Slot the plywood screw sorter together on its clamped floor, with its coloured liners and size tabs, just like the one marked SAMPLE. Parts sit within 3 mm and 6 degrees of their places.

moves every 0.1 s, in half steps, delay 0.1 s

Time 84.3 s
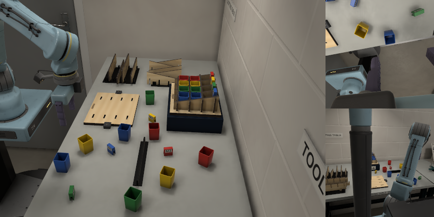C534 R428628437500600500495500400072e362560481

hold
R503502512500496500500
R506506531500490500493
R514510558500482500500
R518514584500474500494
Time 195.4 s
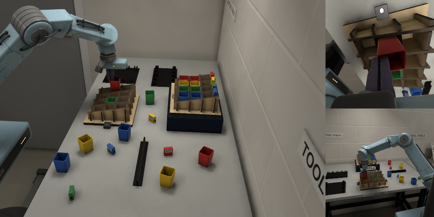C534 R441659541503600500600497494002e395579480

R500532500
R500532500
R500528500
R500522500
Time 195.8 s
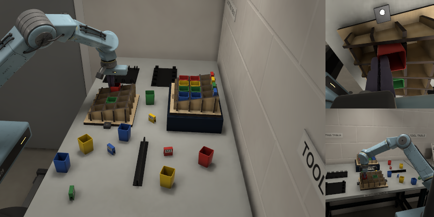C534 R441666541503600500600497494002e397581481

R500518500
R500514500
R500508500
hold
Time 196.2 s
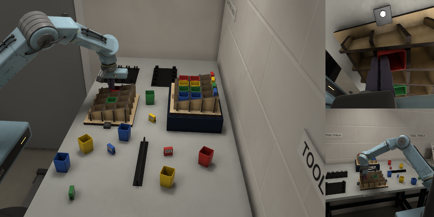C534 R441669541503600500600497494002e398582482

hold
R500500500500500500510
R500500500500500500507
hold
hold
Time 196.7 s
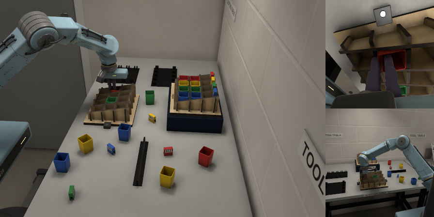C534 R441669541503600500600497494013e398582482

R498492499
R496478500
R503468499500498500500
R519466497
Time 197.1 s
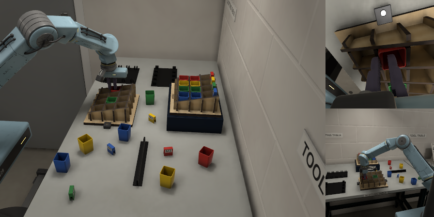C534 R441666541503600500600497494013e396581481

R544474493499496502500
R568484488499492502500
R590494484499490502500
R603494483501490503500
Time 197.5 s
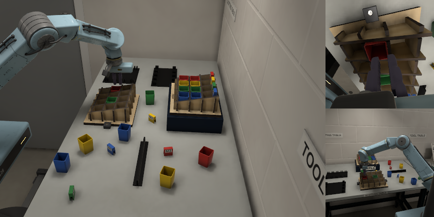C534 R452661539502600499600498498013e401587482

R600496485501490503500
R585500484500490500500
R570500489500492500500
R553504493500494500500
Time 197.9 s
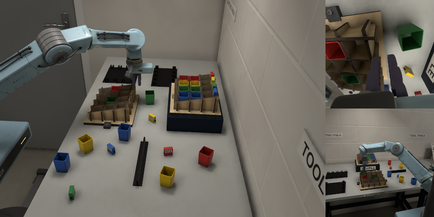C534 R472660536501600500600499506013e409602487

R535508494500496500500
R515504496
hold
hold
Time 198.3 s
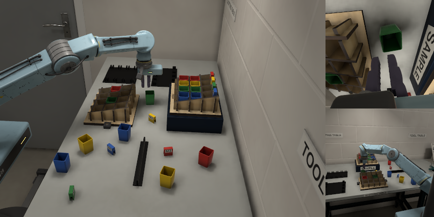C534 R479661535500600500600500508013e411608490

R501508507504500500500
R502518512510500502500
R500528511513502501500
R501534509511502500500
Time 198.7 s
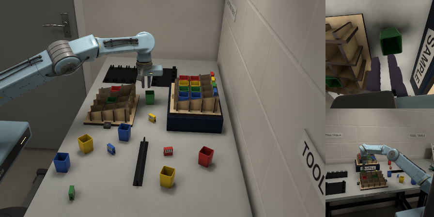C534 R479664537500600505600500508013e412609488

R499538506
R501542503
R504528500
R506514501
